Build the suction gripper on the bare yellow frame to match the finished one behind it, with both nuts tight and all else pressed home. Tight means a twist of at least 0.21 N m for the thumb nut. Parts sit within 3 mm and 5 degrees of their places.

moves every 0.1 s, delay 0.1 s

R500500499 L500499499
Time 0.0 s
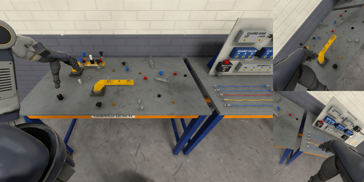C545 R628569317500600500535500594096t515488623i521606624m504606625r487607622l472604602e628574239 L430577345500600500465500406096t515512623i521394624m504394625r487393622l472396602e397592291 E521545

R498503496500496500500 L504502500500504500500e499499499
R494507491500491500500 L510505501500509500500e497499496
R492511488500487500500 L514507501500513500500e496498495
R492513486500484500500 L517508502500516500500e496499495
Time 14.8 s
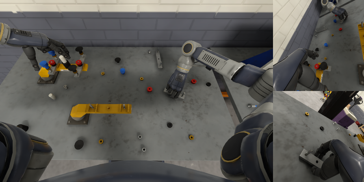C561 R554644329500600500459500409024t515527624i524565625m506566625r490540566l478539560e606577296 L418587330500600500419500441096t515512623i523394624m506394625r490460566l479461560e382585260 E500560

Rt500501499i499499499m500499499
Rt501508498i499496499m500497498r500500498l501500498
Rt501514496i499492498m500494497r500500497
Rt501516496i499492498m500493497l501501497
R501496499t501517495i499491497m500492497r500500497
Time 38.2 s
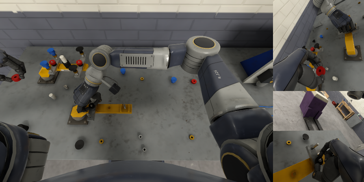C560 R454621296497600498424497435010t517529606i518563608m506545562r489543556l478542551e550568319 L389589313500600500419500442022t515473624i524437626m506436625r490457556l478458551e377564230 E500560

Rt500497500i500502499 L513498495500503500500
R501498499t500496500i500503499 L525498492500506500500
R501488499t499495500i499504499 L539504489500510500500e501505497
R504477499t500497500i499505500m500499503r500499502l500499502 L549510486500513500500e501507497
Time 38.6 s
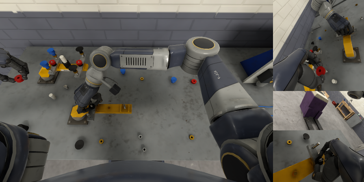C560 R454621296497600498424497435014t516526606i518565607m506545562r489543556l478542551e550568319 L394589311500600500416500446022t515473624i524437626m506436625r490457556l478458551e377565229 E500560

R518476501500505500500t500494500i499508500m500499506r500499504l500499503e520485502 L553513484501514500500e502512499
R534481503500510500500r501497505l501497504e539484501 L553513485501514500500e501511502
R545485505500514500500m500500506r500499506l501499505e551484497 L554513485500513500500
R551487506500515500500m500500506r500500504e557488491 L554513485500513500500e498506506
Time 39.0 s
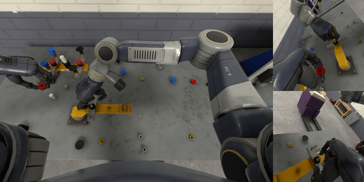C560 R461612298497600499419497441023t516520607i516574607m506544567r490541559l478540554e559562320 L416595306500600501407500464022t515473624i524437626m506436625r490457556l478458551e378569228 E500560

R553488506500515500500m500500505r500500504l501500503e559489485 L553513485501514500500e500510515
R552489506500515499500m500500503r500500502l500500502e557489480 L552513485500514499500e500511522
R551490505500516499500r500500502l500500502e555490475 L551513485500513499500e500509526
R551489506500516499500m500500501e554491469 L547513487501512500500e500506528
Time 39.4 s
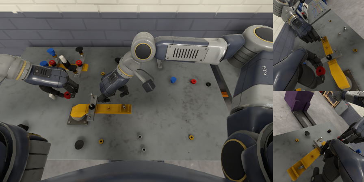C560 R483607301497600500408497461025t516519607i516575607m506543573r490540565l479539558e584557314 L438601300500600501401500483022t515473624i524437626m506436625r490457556l478458551e377572235 E500560

R552488506500515499500r500500501e552492463 L535515490501510500500t499491498e501506523
R553488505499515499500e549492457 L521516494500506499500
R553488505499515499500e545495452 L509510497500503499500
R552488505500515499500e541500448
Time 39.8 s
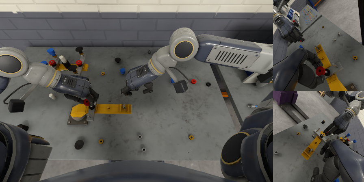C560 R508601304498600500401498487025t516519607i516575607m506543574r490540566l478539559e613552293 L454608296500600501400500498022t514473624i524437625m506435625r490457556l478458551e377575244 E500560

R551488506500515499500e535500446
R551488506500515499500e528499445 Lt502491499
R552488506500516499500e522502444
R552488507499516499500e516503447
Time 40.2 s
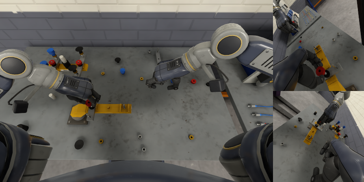C560 R530596308498600501401498510025t516519607i516575607m506543574r490540566l478539559e626553268 L454608296500600501400500499022t514473624i524437625m506435625r490457556l478458551e377576244 E500560

R552488507499515499500e510501451
R552488507500515499500e506501453
R551488506500516499500e503501456
R550488506499516500500e500501463
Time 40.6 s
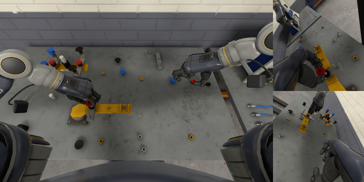C560 R553591312499600501406499534025t516519607i516575607m506543574r490540566l478539559e630554247 L454608297500600501400500499022t514473625i524437626m506435625r490457556l478458551e377576245 E500560

R549489506499515499500e499498468
R546491506500513499500e497497476
R534499504500510499500e498501482
R520506502500507499500e499504489
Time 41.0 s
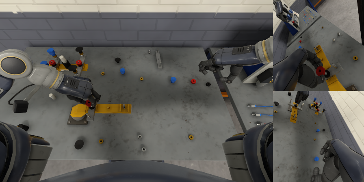C560 R573587315499600501415499553025t516519607i516575607m506543574r490540566l478539559e629554235 L454608297500600501400500499022t514473625i524437626m506435625r490457556l478458551e377575245 E500560

R509506500e499502496
hold
hold
hold
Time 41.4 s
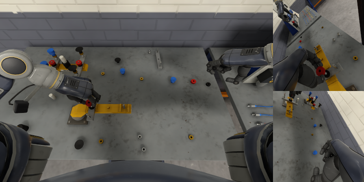C560 R577589315500600500417500556025t516519607i516575607m506543574r490540566l478539559e629556234 L454608297500600501400500499022t514473625i524437626m506435625r490457556l478458551e377576245 E500560

hold
R500499499
hold
R499499499 L499500499
hold
L499500499
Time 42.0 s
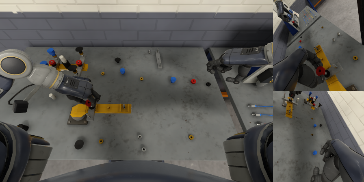C560 R577589315500600500417500556025t516519607i516575607m506543574r490540566l478539559e629555234 L454608297500600501400500499022t514473625i524437626m506435625r490457556l478458551e377576245 E500560

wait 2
L499501499
L499503498
L499504498
L499503499
